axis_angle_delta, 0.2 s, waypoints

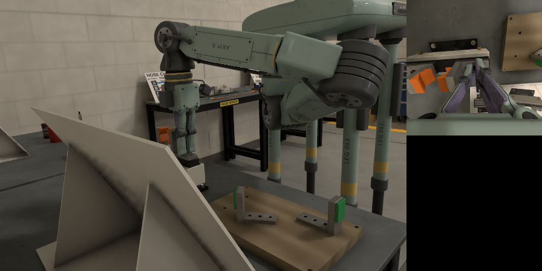R 567 -36 127, 0 0 -100, 4 100 0, 4. Base. Camera 934 523 315, -59 -77 -24, -78 62 -7

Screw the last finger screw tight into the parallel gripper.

position: -0.1 0.0 0.0; rotation: 0.02 0.01 -1.00 22.3; gripper: 0.0
base: 0.0 0.0 0.0
